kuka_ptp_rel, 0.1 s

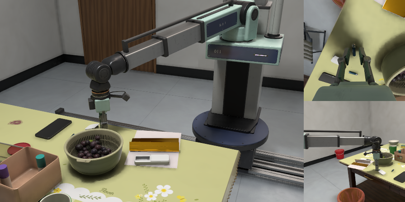R joints 26 83 190 168 0 -83 25, 778 -356 31, 0 0 -100, 78 63 0, 26. Torso joints 405. Camera 1691 247 637, -83 -36 -42, -39 92 -2

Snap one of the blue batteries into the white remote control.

PTP_REL {A1 0.00, A2 -0.15, A3 0.3, A4 0.3, A5 0.01, A6 0.14, A7 -0.17}
